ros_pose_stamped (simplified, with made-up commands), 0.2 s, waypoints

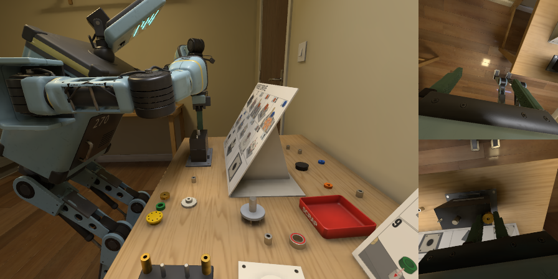R 486 -4 114, 0 -1 -100, -13 99 -1, 23. L 448 363 248, 0 0 -100, 0 -100 0, 110. Base. Camera 570 -757 297, -6 95 -30, 100 5 -5
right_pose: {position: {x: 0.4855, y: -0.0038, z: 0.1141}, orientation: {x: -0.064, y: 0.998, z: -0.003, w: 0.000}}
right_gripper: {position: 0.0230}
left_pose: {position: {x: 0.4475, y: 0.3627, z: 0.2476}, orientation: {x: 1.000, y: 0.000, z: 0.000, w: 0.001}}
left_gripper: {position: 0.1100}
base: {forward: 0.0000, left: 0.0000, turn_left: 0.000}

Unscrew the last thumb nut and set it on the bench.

right_pose: {position: {x: 0.4854, y: -0.0039, z: 0.1140}, orientation: {x: -0.236, y: 0.972, z: -0.003, w: 0.001}}
right_gripper: {position: 0.0173}
base: {forward: 0.0000, left: 0.0000, turn_left: -0.001}
